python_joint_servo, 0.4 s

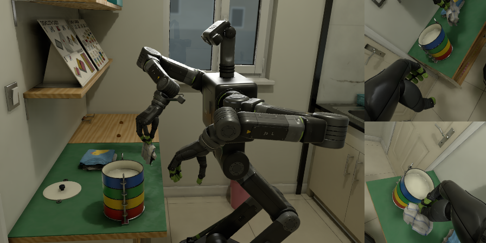R joints 115 3 -98 114 70 -68 86, 339 138 251, 0 0 -100, 83 56 0, 0, tips 15 43 124, 22 52 126, 2 49 126, -12 47 122, -28 49 109. L joints 88 128 -78 130 116 -61 -31, 226 435 245, 1 0 -100, -87 50 -1, 50, tips 15 -15 125, 21 -79 126, 4 -80 125, -13 -79 122, -27 -82 109. Torso joints 278. Base. Camera 371 1274 700, -13 -94 -31, -99 13 3
right.servo_j([2.013, 0.055, -1.717, 1.994, 1.215, -1.183, 1.496])
right.gripper.move(0.000)
right.move_thumb(0.015, 0.043, 0.124)
right.move_index(0.022, 0.052, 0.126)
right.move_middle(0.002, 0.049, 0.126)
right.move_ring(-0.012, 0.047, 0.122)
right.move_little(-0.028, 0.049, 0.109)
left.servo_j([1.541, 2.231, -1.369, 2.272, 2.017, -1.067, -0.543])
left.gripper.move(0.050)
left.move_thumb(0.015, -0.015, 0.125)
left.move_index(0.021, -0.079, 0.126)
left.move_middle(0.004, -0.080, 0.125)
left.move_ring(-0.013, -0.079, 0.122)
left.move_little(-0.027, -0.082, 0.109)
torso.move(0.278)
base.move(0.000, 0.000, 0.000)

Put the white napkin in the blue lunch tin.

right.servo_j([1.969, -0.075, -1.669, 1.882, 1.205, -1.329, 1.609])
right.move_thumb(0.019, 0.074, 0.108)
right.move_index(0.019, 0.031, 0.117)
right.move_middle(0.005, 0.041, 0.121)
right.move_ring(-0.012, 0.048, 0.122)
left.servo_j([1.541, 2.231, -1.370, 2.274, 2.015, -1.066, -0.541])
left.move_middle(0.004, -0.079, 0.125)
left.move_ring(-0.013, -0.080, 0.122)
left.move_little(-0.027, -0.081, 0.109)
